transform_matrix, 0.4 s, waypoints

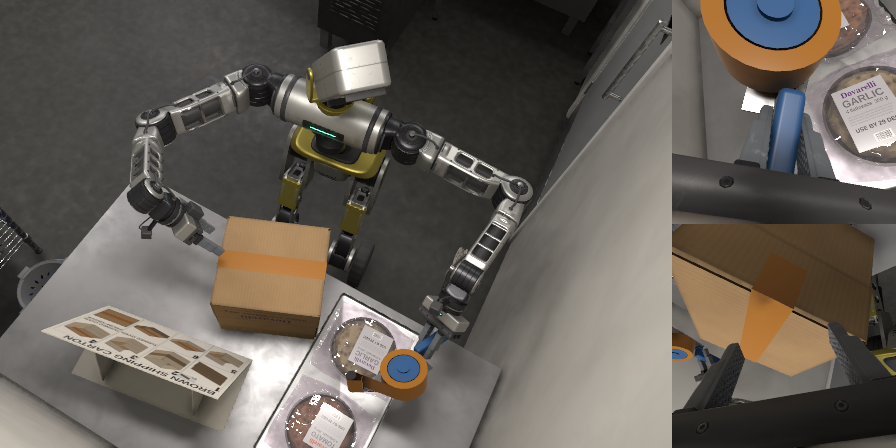R 500 -120 261, -12 62 -77, -62 -66 -43, 80. L 526 447 190, 76 -10 -65, -47 -78 -42, 22. Base. Camera 957 289 1562, -43 -11 -90, -38 92 7
right matrix: 0.777 -0.617 -0.123 0.500 -0.425 -0.659 0.621 -0.120 -0.464 -0.430 -0.774 0.261; gripper: 0.080
left matrix: 0.460 -0.466 0.755 0.526 -0.622 -0.776 -0.100 0.447 0.633 -0.424 -0.647 0.190; gripper: 0.022
base: 0.000 0.000 0.000

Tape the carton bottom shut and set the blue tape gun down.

right matrix: 0.395 -0.874 -0.283 0.525 -0.345 -0.427 0.836 -0.158 -0.851 -0.233 -0.471 0.200; gripper: 0.085
left matrix: 0.715 -0.091 0.694 0.570 -0.134 -0.991 0.009 0.502 0.686 -0.099 -0.720 0.113; gripper: 0.012
base: 0.000 0.000 0.001
